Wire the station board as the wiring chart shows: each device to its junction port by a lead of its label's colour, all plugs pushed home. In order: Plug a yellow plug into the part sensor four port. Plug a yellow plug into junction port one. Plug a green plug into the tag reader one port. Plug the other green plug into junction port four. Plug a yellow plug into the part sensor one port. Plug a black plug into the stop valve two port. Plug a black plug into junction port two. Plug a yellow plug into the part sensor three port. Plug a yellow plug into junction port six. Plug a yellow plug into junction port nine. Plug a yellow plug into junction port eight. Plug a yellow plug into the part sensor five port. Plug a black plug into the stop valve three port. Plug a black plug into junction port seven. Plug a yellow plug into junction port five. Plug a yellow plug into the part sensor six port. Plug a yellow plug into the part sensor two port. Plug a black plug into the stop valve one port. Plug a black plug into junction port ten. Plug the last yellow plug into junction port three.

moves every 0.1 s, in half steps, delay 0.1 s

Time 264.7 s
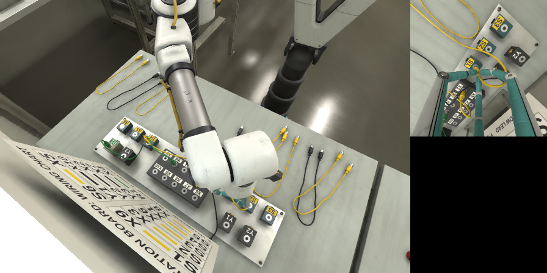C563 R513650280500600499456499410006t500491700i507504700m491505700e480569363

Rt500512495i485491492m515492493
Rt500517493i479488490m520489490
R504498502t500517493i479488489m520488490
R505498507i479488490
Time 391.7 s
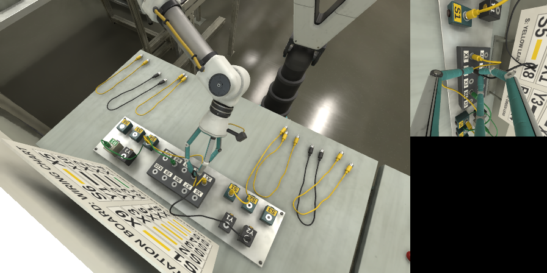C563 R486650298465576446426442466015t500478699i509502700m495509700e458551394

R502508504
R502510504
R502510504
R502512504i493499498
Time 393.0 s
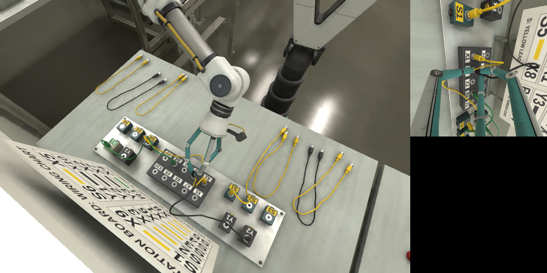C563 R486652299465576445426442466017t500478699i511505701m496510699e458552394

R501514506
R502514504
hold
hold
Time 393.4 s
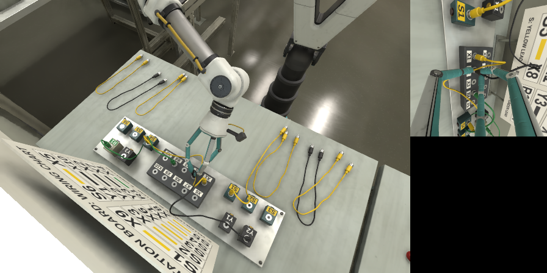C563 R486653299465576445426442466017t500478699i511505701m496510699e458553394

hold
R502502502
R500498500
R498492498
R498490496
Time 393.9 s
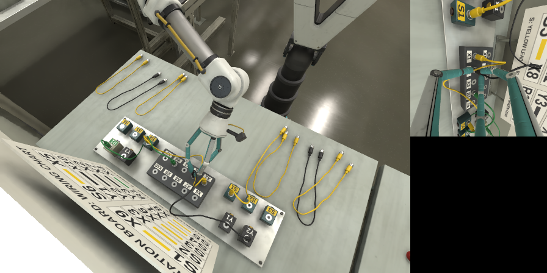C563 R486653299465576446426442466017t500478699i511505701m496510699e458553394

R498488496
R498486496
R500486498i493500498
Ri496502499m505499498
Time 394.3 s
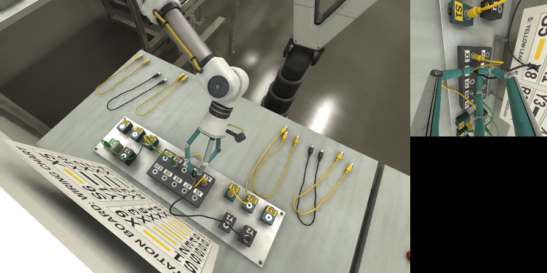C563 R486652298465577446426442466013t500478699i508500700m494506699e458552394

R502492500i499503500m504498498
Ri499503501
Rm503498499
hold
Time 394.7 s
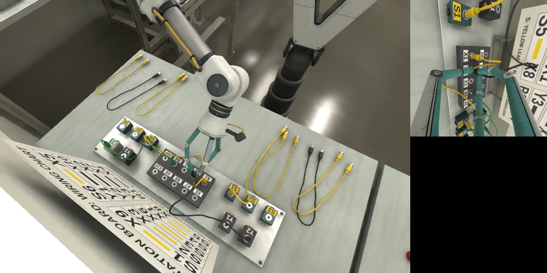C563 R486650298465577446426442466011t500478699i507499700m495505698e458551395

hold
Ri503502499m497502499
hold
Rm497502499
Ri504503499m496503500
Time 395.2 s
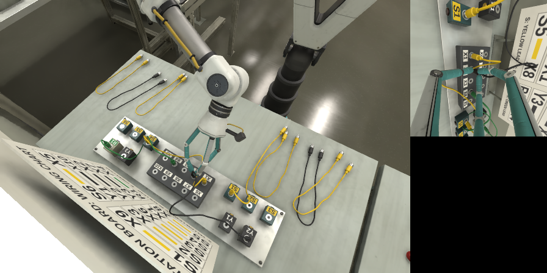C563 R485650298465577446426442466013t500478699i509500699m494505697e458551395

Ri505503501m495503501
Ri504504501
Ri502504501m497500501
Ri500504500m498499501
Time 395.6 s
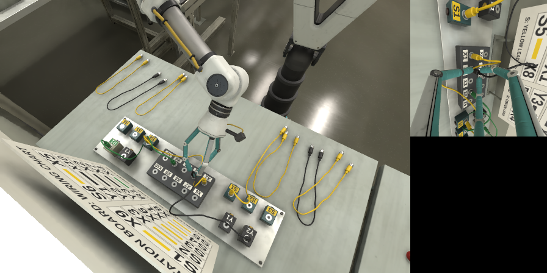C563 R485650298465577446426442466021t500478699i514503700m488509698e458551394

hold
hold
R507484507i499501500e499488508
R517468514e499480512
R538442526e501466514
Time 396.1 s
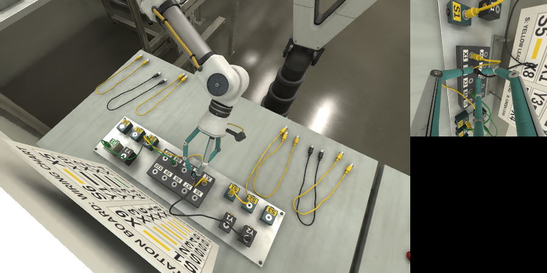C563 R486650299465577446426442466023t500478699i514507700m486508699e458551395

R557426536502500498500e503460514
R567428535513496491500
R567442529524490484500
R567456517532486479500
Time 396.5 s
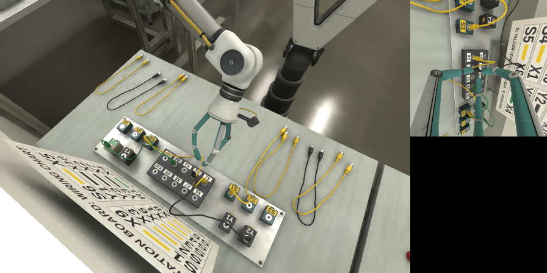C563 R494639304468579448425445463022t500478699i513508700m486508699e459544396

R569466513534486477500
R573472511537486476500
R573478511537486476500
R575484512537484474500
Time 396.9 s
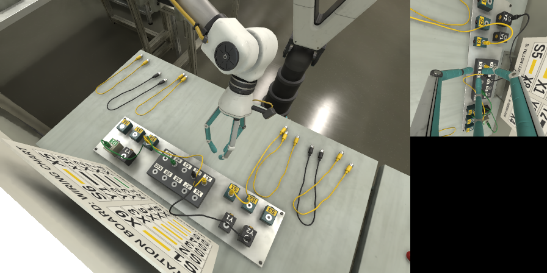C563 R507634308482591464423464448022t500478699i513508700m486508699e461540395

R575490512535484473500
R575494512535486475500
R575496510535486475500
R575502510537486476500e523524448
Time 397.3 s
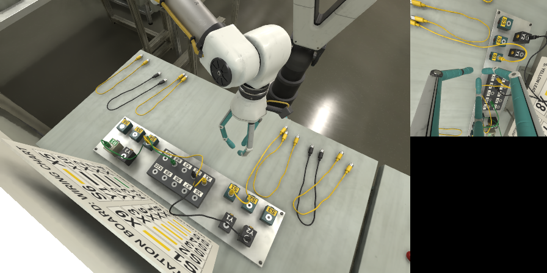C563 R520633311499599483424488436022t500478699i513508700m486508699e463542389

R576506508537486476500
R573514509535486475500
R573518511535486475500
R571522511535486475500
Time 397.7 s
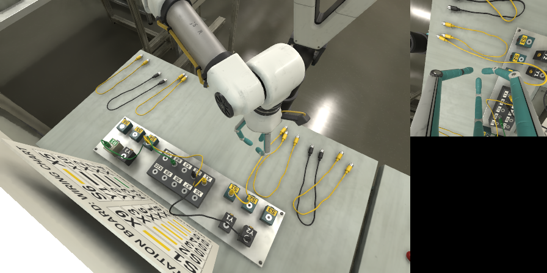C563 R533635314513599505430513430022t500478699i513508700m486508699e468546379

R571524511535486475500
R571532513535486475500
R569536515535486475500
R565542515535486475500
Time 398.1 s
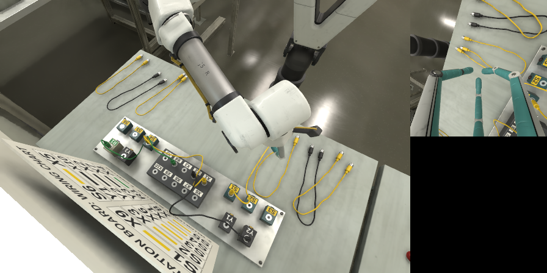C563 R546639317526593527439537430022t500478699i513508700m486508699e474555370

R563544514535486475500
R561550516537486476500
R558554520536486478500
R552558523534486477500
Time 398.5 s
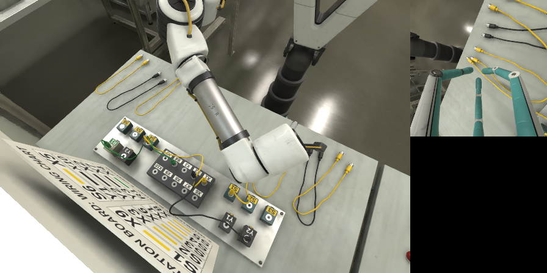C563 R557646321536580548452560435022t500478699i513508700m486508699e482568361

R546560525532486477500e562582466
R536558524528488481500e553572475
R528554521522490486500
R520544518
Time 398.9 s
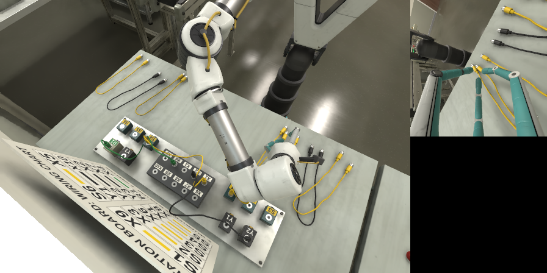C563 R564655326540565565466576445022t500478699i513508700m486508699e492582355

R515532516504498496500
R509520511
R507512507
hold
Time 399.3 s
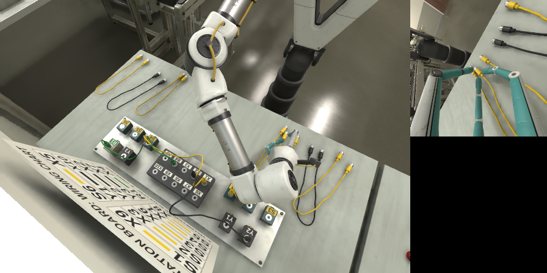C563 R566661328541561568469579447022t500478699i513508700m486508699e495588354

R504502502
hold
hold
hold
R505508515500498500500
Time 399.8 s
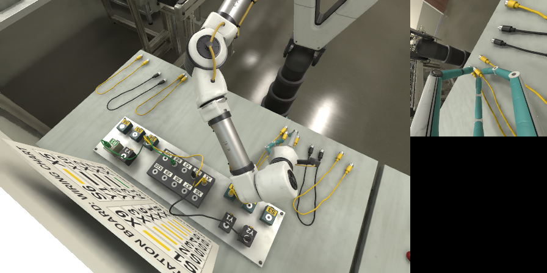C563 R566661329541562567468579447022t500478699i513508700m486508699e495589354

R505516527500496500500
R505522531
R502522524
R499518512
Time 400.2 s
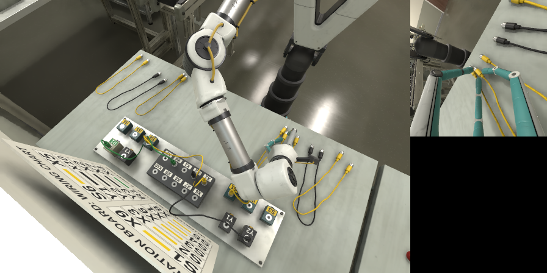C563 R567664332540561568469579447022t500478699i513508700m486508699e494590355

R500514504
R500510500
R500506500
hold
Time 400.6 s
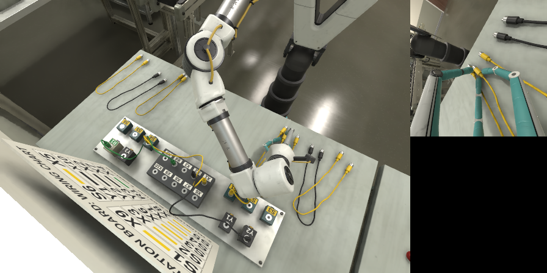C563 R566667333540561568470579447022t500478699i513508700m486508699e494592356

hold
hold
R504500502
R504502502
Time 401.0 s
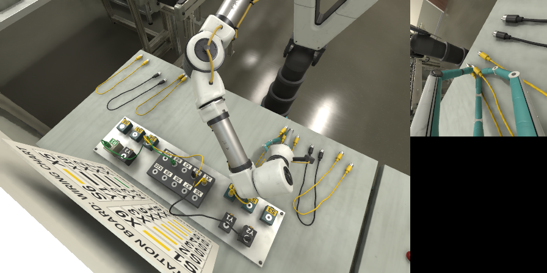C563 R566667333540561568470579447022t500478699i513507700m487508699e494592356

Ri501501500
Rm500501501
Ri502503500
Ri502504501m501502501
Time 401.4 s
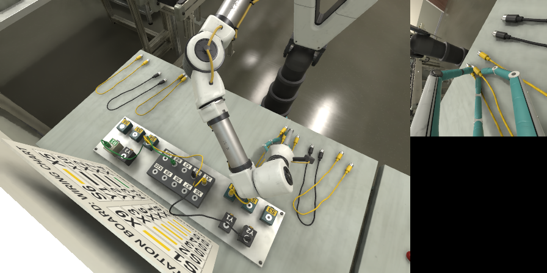C563 R566667333540561568469579447021t500478699i513507699m487507699e494592356

R502500500i502505501m501504501
Ri501505502m500505501
R502500500500500502500m500506501
Ri495501501m505502501
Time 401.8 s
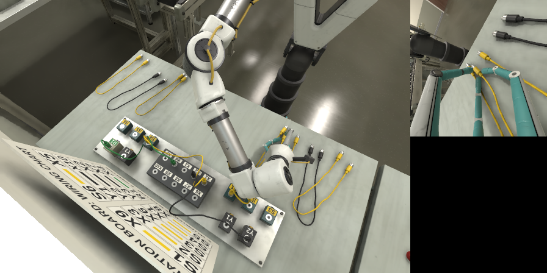C563 R566667333540561568470579447021t500478699i513507699m487507700e494592356

hold
Ri495502501m505501501
Ri495501500m506500500
Ri495500500m506499499
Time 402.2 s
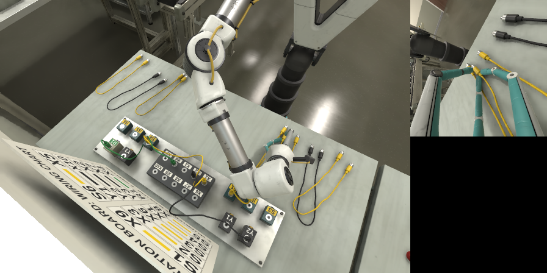C563 R566667333539562568469579447017t500478699i510506700m491506700e494592356

Ri494499499m506498498
Ri493498498
Ri492498497m504498498
Rm503499498
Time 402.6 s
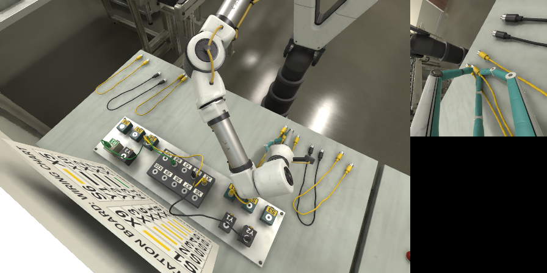C563 R566668333539562568469579447015t500478699i509505701m492505701e494592356

hold
Ri493499497m505500498
Rm507500498
hold
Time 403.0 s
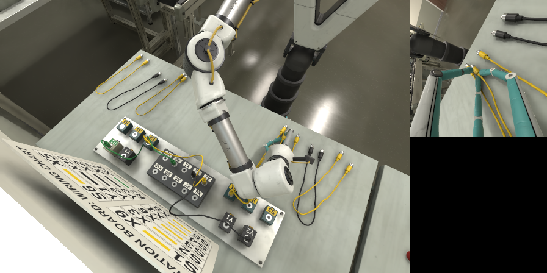C563 R566668333539562568469579447015t500478699i507504699m490504700e494592356

hold
hold
Ri497498501m506498499
Rm506499499
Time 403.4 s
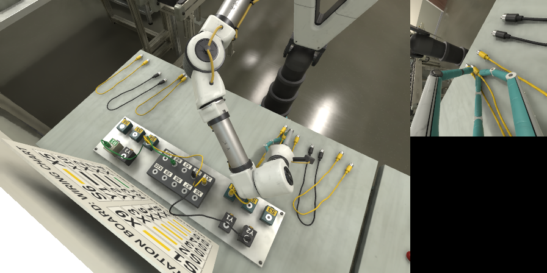C563 R566668333539562568469579447015t500478699i507504699m490505700e494592356

Rm506500499
Ri493498498m508500498
Ri491499497m509500498
Ri491500497
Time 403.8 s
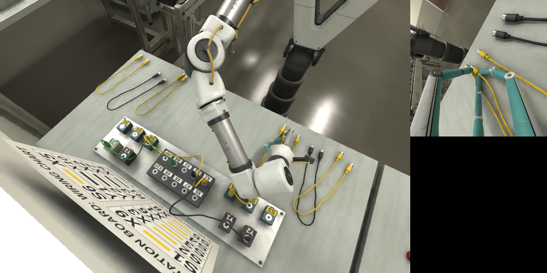C563 R566668333539562568469579447014t500478699i509504701m492504700e494592356

hold
hold
hold
hold
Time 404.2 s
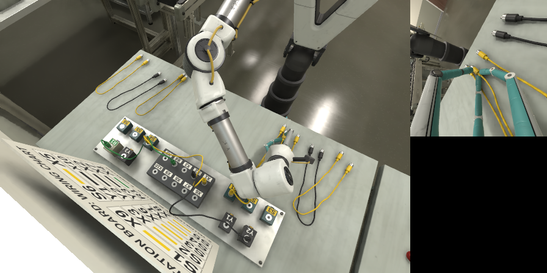C563 R566668333539562568469579447014t500478699i508504701m492505701e494592356

R502488496498500502500
R499474492494500503500
R496454481483502510500
R494442475472502515500
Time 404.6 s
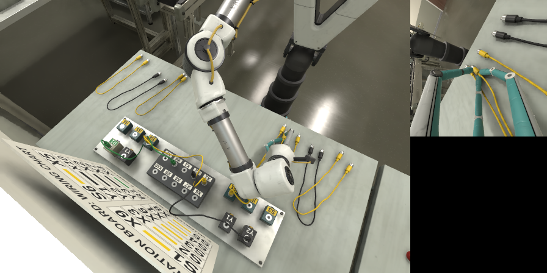C563 R566666332539563568468578446014t500478699i508504701m492505701e494591356

R493436469466504519500e465412505
R491440465462504520500e469410507
R490446461462504520500
R488448459462504520500
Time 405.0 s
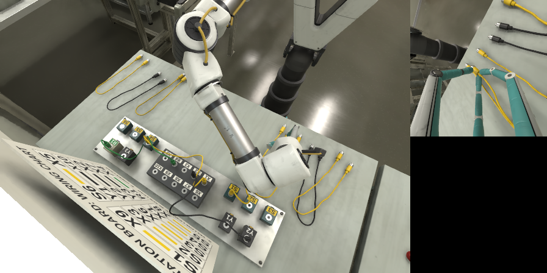C563 R564658327533577554460564434014t500478699i508504701m492505701e489578356

R488452457464504520500
R489454455464504522500
R489458453464504522500
R489462453462504522500
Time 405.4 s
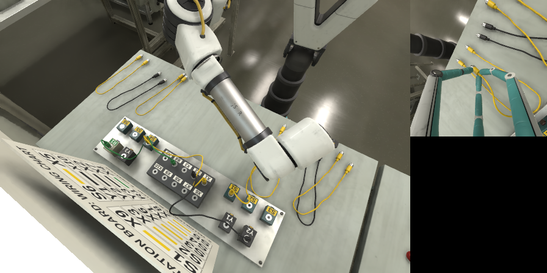C563 R561651318524591535452542423014t500478699i508504701m492505701e486565358

R487464452462504520500
R487466450462504520500
R485468448462504520500
R485472448462504522500e512440503
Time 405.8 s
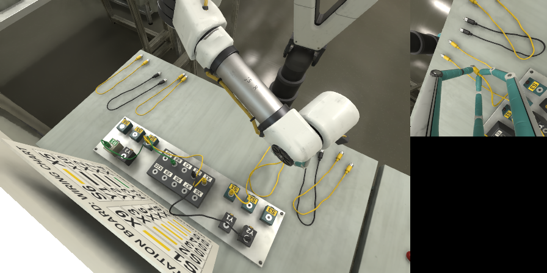C563 R557645308513598513447518417014t500478699i508504701m492505701e486554359

R485476448462504522500e516442502
R485480446462504522500
R487486446462504522500
R488486444462504522500
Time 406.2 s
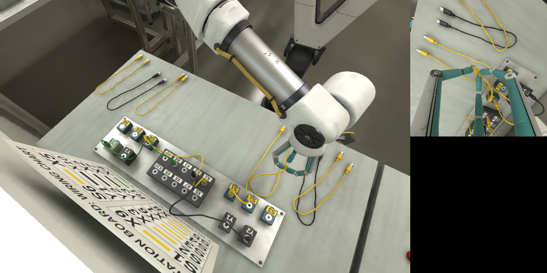C563 R554641297500600491444493418014t500478699i508504701m492505701e488544359

R488490444462504522500
R486496444462504522500
R486502444462502522500
R484506444462502520500
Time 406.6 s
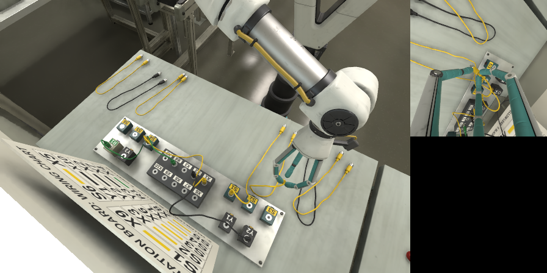C563 R550640286487594469444468423014t500478699i508504701m492505701e493538358

R483512446462502520500e544486482
R483518448464504520500
R485526450474504515500
R487528450485502511500
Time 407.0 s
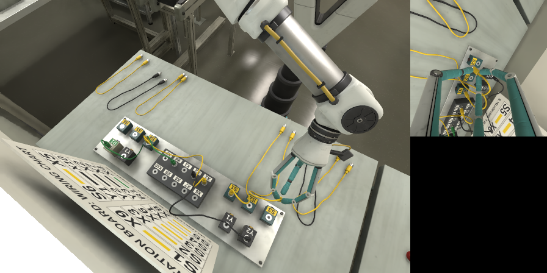C563 R546641275476583450448446434014t500478699i508504701m492505701e500535355

R488530463
R489526473
R493518485498500500500
R499510492
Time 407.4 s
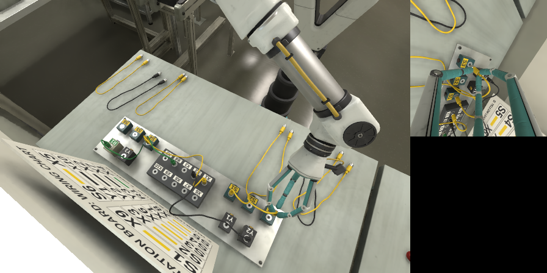C563 R543646268472579445450439438014t500478699i508504701m492505701e504539352

hold
R502500500
hold
hold
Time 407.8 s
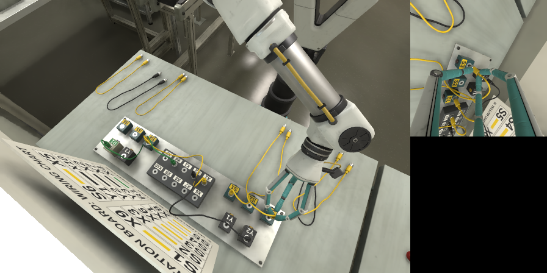C563 R543648267472579445450439438014t500478699i508504701m492505701e504540351

hold
hold
hold
hold
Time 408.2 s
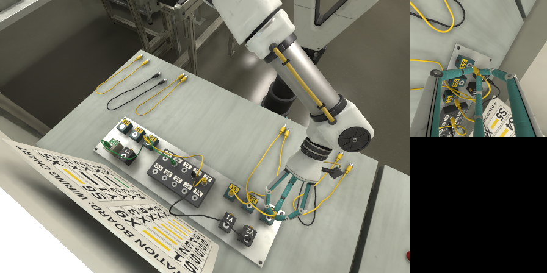C563 R543648267472579445450439438014t500478699i508504701m492505701e504540351

hold
hold
hold
hold
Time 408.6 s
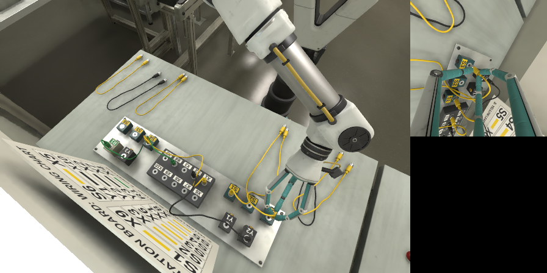C563 R543648267472579445450439438014t500478699i508504701m492505701e504540351

hold
hold
hold
hold
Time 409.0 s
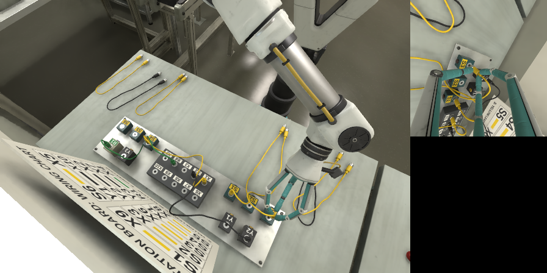C563 R543648267472579445450439438014t500478699i508504701m492505701e504540351

hold
hold
R504500502498496504500
R504502502495492510500
R504504504492488515500
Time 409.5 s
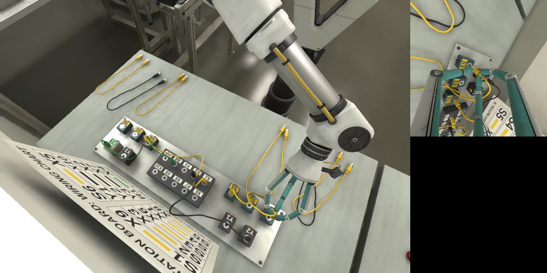C563 R543648267472578444451439438014t500478699i508504701m492505701e504540351

R504504504490488517500
R504506502493490513500
R502506500
R502506500
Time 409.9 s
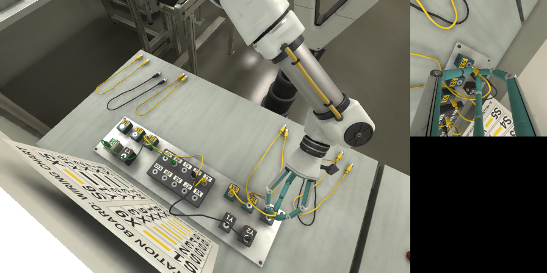C563 R543648267470573439460432438014t500478699i508504701m492505701e507539350

R502504500500500502500
R502504502
hold
R502504502
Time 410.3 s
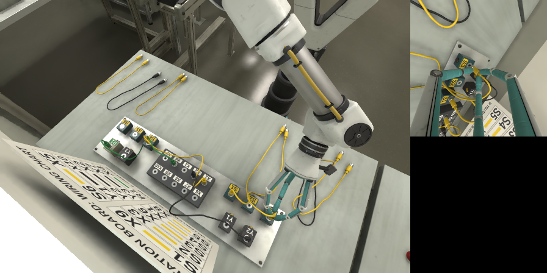C563 R542650267469572438462431438014t500478699i508504701m492505701e507540350

hold
R504504500
hold
R504504500
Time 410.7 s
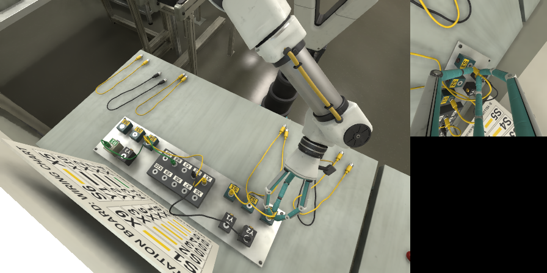C563 R542650267469572438462431438015t500478699i508505701m492506701e508541349

hold
hold
hold
R502504502
R502508504
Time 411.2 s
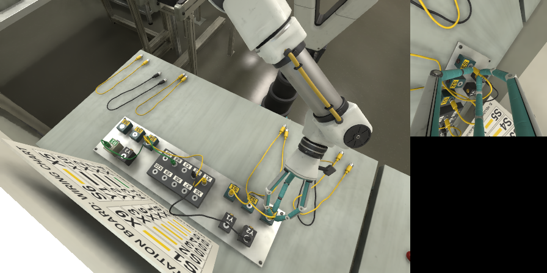C563 R543651267469572438462431438015t500478699i509505701m492506701e508541349

R501510506
R501510506
R502508504
R502506502
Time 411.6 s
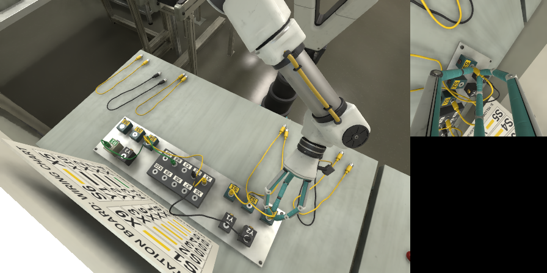C563 R542652267469572438462431439015t500478699i508506701m493507701e508542349

hold
hold
hold
hold
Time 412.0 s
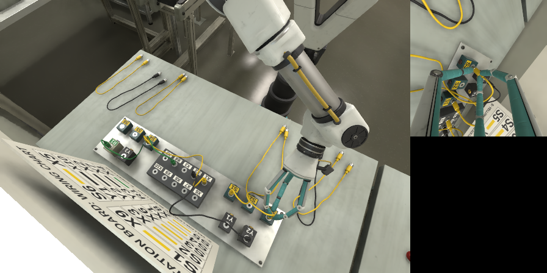C563 R542652267469572438462431439014t500478699i506507700m495507700e508542349

hold
hold
hold
hold
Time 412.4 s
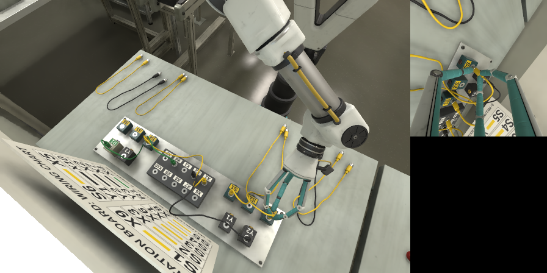C563 R542652267469572438462431439014t500478699i506507700m495507700e508542349

hold
hold
R502506502
R504508502
R504510502
